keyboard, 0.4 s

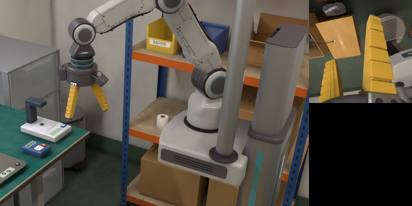R -180 618 1213, 0 100 0, 43 0 90, 101. Camera 1667, 3 43 90, 100 -6 0

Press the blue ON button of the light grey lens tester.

> a21 f5 w56 k1 e6 j2 x47
